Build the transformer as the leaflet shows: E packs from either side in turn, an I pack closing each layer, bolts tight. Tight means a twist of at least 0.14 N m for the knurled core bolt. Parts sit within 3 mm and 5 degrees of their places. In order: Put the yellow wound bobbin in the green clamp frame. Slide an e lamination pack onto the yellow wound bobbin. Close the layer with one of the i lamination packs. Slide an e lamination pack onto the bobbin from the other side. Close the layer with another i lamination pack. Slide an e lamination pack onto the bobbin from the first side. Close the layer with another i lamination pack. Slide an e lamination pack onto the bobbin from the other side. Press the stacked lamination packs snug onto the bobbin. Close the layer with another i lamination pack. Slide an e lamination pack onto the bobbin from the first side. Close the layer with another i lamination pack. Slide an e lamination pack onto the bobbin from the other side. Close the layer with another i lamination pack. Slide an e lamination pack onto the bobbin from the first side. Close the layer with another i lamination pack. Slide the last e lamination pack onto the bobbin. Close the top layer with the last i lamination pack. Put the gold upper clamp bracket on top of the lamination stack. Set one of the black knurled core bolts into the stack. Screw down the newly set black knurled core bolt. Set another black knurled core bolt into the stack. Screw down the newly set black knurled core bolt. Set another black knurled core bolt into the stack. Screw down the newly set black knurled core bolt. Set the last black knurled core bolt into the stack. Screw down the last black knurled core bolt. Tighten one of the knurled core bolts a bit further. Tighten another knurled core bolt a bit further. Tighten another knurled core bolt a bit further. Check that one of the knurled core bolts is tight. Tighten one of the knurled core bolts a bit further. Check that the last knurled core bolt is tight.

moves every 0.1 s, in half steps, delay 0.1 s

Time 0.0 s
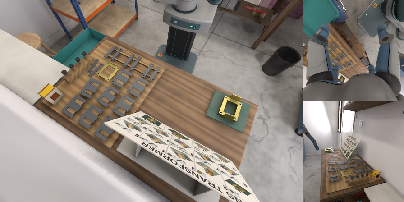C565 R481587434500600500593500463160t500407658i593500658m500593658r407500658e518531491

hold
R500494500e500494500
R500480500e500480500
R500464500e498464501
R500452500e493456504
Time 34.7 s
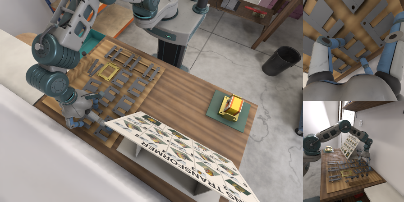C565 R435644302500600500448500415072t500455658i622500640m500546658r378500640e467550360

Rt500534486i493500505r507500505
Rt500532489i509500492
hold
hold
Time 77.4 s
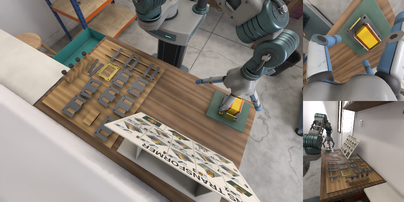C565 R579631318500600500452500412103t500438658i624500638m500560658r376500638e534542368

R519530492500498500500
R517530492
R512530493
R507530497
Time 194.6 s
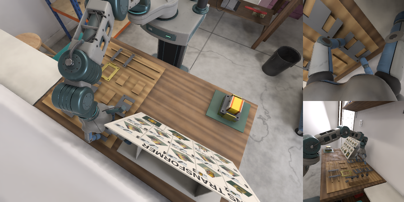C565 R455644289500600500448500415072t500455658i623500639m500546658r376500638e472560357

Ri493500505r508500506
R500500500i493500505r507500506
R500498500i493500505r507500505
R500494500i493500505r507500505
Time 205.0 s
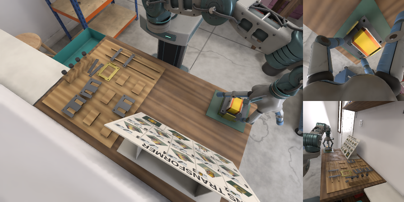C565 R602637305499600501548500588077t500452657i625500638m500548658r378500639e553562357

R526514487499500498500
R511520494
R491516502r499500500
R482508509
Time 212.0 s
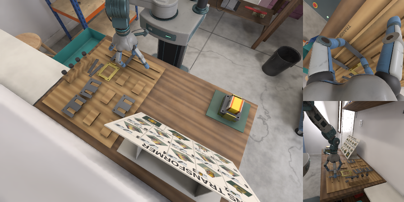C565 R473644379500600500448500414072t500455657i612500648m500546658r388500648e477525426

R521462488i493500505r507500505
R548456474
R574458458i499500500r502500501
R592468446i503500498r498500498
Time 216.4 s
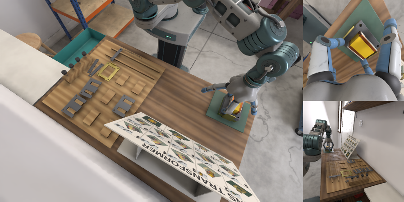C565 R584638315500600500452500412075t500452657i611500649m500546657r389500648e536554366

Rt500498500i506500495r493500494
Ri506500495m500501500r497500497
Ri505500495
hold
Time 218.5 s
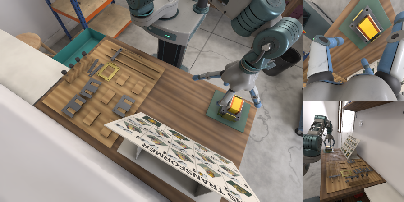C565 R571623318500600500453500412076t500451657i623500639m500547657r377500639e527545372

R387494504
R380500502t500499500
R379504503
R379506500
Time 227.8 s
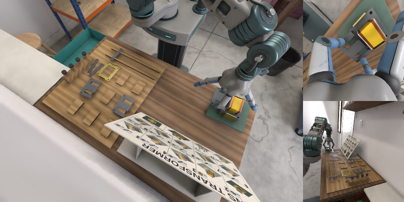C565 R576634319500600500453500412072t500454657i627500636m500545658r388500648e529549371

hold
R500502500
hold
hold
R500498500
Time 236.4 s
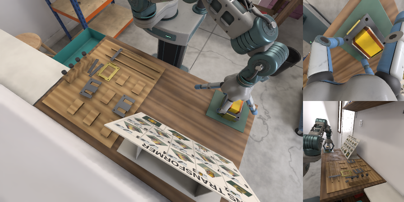C565 R580640317500600500452500412078t500451657i625500638m500549657r376500638e534552367

R493472503t500498500
R490456503
R481438505500498500500
R465426508
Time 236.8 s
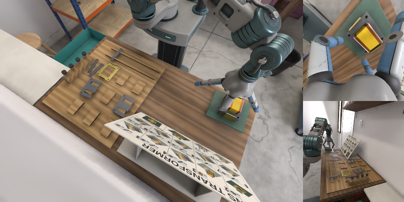C565 R578633318500600500452500412082t500449657i625500638m500550657r376500638e531550369

R435428519501496502500
R409442530
R392460536500498500500
R388476539502496499500
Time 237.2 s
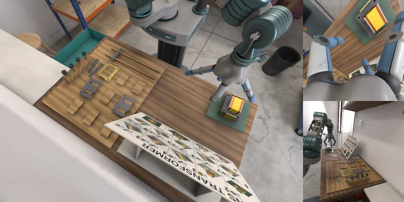C565 R563619322500600499454499411082t500449657i625500638m500550657r376500638e521540376

R387488542503496500500
R386494541
R385496542501498502500
R385498542
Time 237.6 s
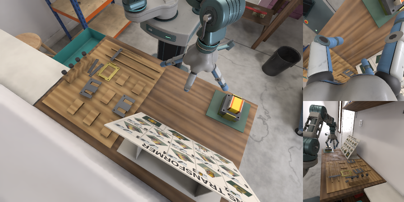C565 R538616331501600499456500410082t500449657i625500638m500550657r376500638e504532389

R385502542501498502500
R385504542501496502500
R385502542
R385502542501498502500
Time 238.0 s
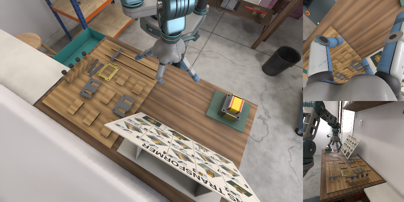C565 R513617340500600499459499409082t500449657i625500638m500550657r376500638e491526403

R383502543
R384502545503498500500
R387500545
R387500545501498502500
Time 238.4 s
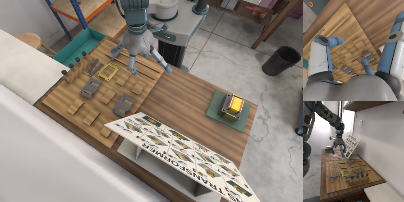C565 R488617350501600500460500408082t500449657i625500638m500550657r376500638e481523415

R386502543
R386506543501498502500
R385510542e470506530
R385516542500498500500e466512522
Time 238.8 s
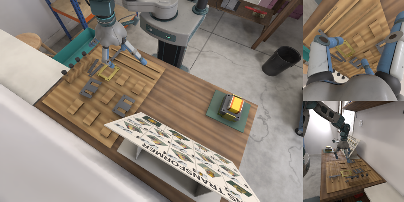C565 R463618359500600500462500407082t500449657i625500638m500550657r376500638e475522423

R387524542498496501500e466512515
R392534536500496503500
R401548534501496502500
R411560531
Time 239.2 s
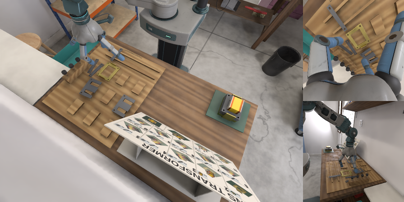C565 R439624368500600500465500406082t500449657i625500638m500550657r376500638e467525426

R435566522498498501500
R459564513
R481548505500498503500
R492530499
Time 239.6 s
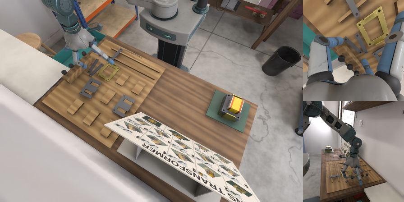C565 R427638372501600500467500406082t500449657i625500638m500550657r376500638e458530423

R499514498
hold
hold
hold
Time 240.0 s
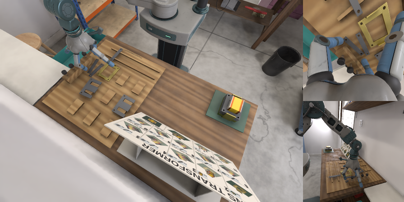C565 R426640372500600500467500406082t500449657i625500638m500550657r376500638e457532421

R502508499
R502516496
R502524496
R500528497
R500524500
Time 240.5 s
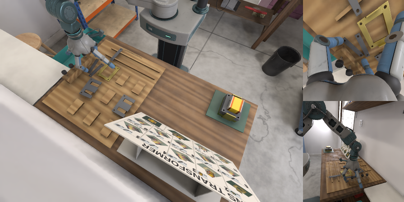C565 R426643372500600500467500406082t500449657i625500638m500550657r376500638e456533419

R500514500
R501506502
hold
hold
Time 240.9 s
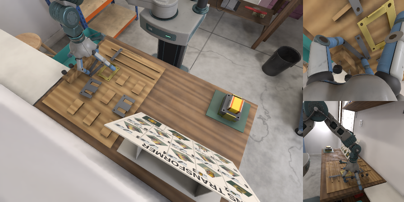C565 R426647372500600500467500406082t500449657i625500638m500550657r376500638e456534418

hold
R500502500t500512500m500489500
hold
Rt500512500m500488500
Rt500501500m500498500
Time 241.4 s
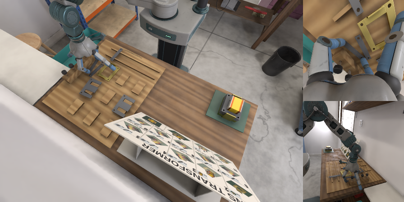C565 R426647372500600500467500406072t500455658i625500638m500546658r376500638e456534418

Rt500507498i498500502m500490498r501500501
R500502497t500512496i495500505m500481495r505500504
Rt500516495i493500506m500476493r507500506
Ri493500506r507500506
R500502500i493500505r507500505
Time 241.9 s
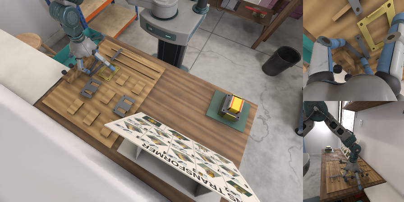C565 R426647372500600500467500406072t500455658i619500642m500546658r381500643e456534418

Ri493500505r507500505
Ri493500505r507500505
Ri493500505r507500505
Ri493500505r507500505
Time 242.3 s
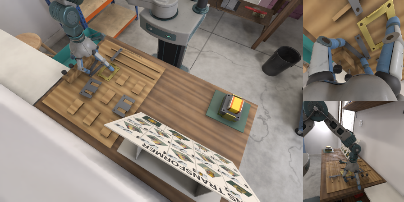C565 R426647372499600500467500406072t500455658i611500648m500546658r389500649e456534418

Ri493500504r506500504
hold
R500498500i498500501r501500500
R500496500i497500502
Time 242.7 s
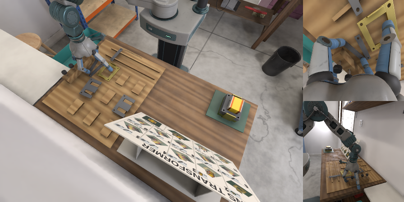C565 R426647372500600500467500406072t500455658i604500653m500546658r395500653e456534418

R500486500i496500502r501500500
R500472500i497500501r503500502
R500468500i499500500r505500502
R500472500i498500501
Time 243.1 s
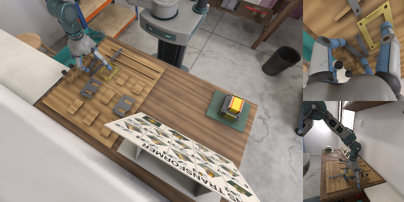C565 R426643372500600500467500406072t500455658i600500655m500546658r397500654e457533419

R499482498
R500492500i497500501r503500501
R500498500
hold
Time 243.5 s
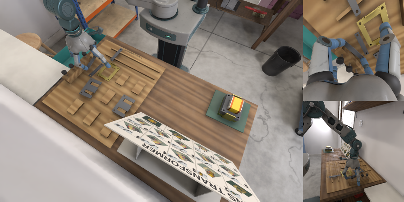C565 R426640372500600500467500406072t500455658i598500656m500546658r402500655e457531421

hold
R503490500
R509476498
R522454492500502500500
R538438487
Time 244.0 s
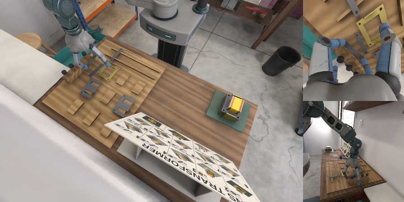C565 R427637371500600500467500406072t500455658i597500656m500546658r403500655e458530422

R562432478500504500500
R583436472
R599448466502504499500
R603460462502504499500
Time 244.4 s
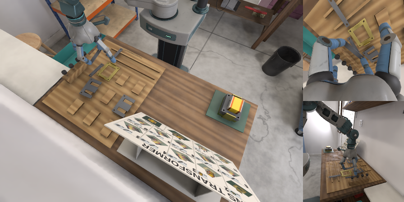C565 R442622366499600500464499407072t500455658i597500656m500546658r403500655e469523426

R607472460502504499500
R610480457
R611488459500502497500
R611492459
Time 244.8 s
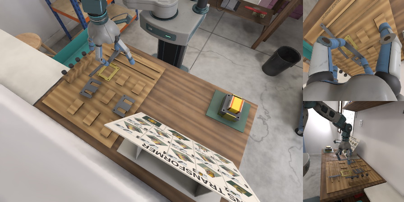C565 R463617359499600500462500408072t500455658i597500656m500546658r403500655e474521423

R611496459500502500500e531508465
R611500456500502500500e533516461
R611504456e533514452
R610506457
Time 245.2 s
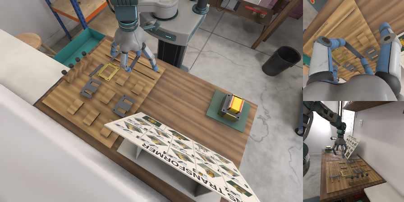C565 R487616349499600500460500408072t500455658i597500656m500546658r403500655e481523416

R611508456499502498500
R612506458
R609504460
R607502457499502498500
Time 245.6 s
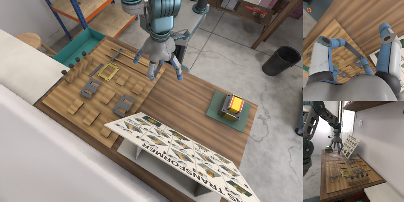C565 R511617340499600500459500409072t500455658i597500656m500546658r403500655e489525404

R607502457
R611502459
R613502458500502500500e564534443
R611500456
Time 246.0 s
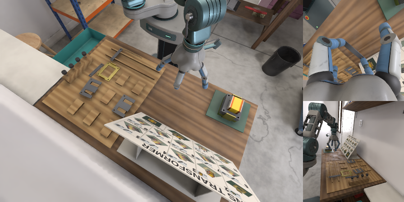C565 R535617331500600500458500409072t500455658i597500656m500546658r403500655e501530391

R608500459499502498500
R610500457
R610500457499502498500
R611502459
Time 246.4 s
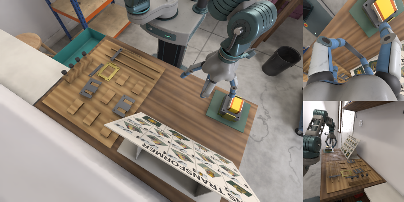C565 R559617322500600501456501410072t500455658i597500656m500546658r403500655e517537378

R611506459497502500500
R611510459497504500500
R607518460e590550455
R598530462e587558458
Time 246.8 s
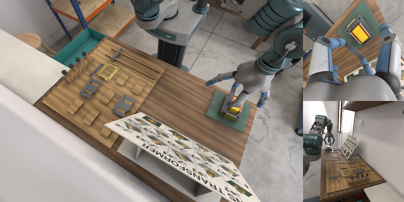C565 R583619313500600501454500411072t500455658i597500656m500546658r403500655e536546366

R574544471
R547552482499502498500
R519550492
R502542496
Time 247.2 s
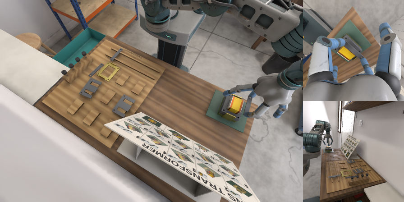C565 R600627307499600501453501412072t500455658i597500656m500546658r403500655e551557359

R496530501
R493518503
R494508502
hold
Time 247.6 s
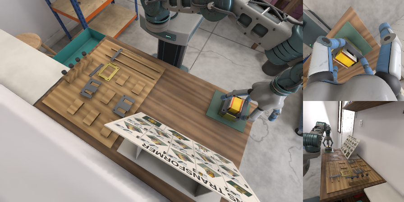C565 R600634307500600501453500412072t500455658i597500656m500546658r403500655e551559358

hold
R500502500t500515496m500478493
R497508500t500513496m500480494
R494510499t500512497m500482495
R494508502t500510498m500483496
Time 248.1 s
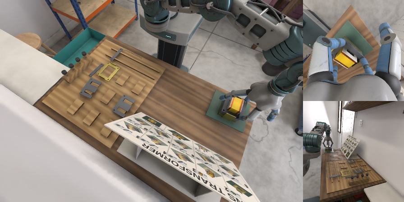C565 R599636307500600500453500412072t500456657i597500656m500547658r403500655e550559358

R494504502m500484496
R494500502t500509498m500485496
hold
Rt500508498m500486497
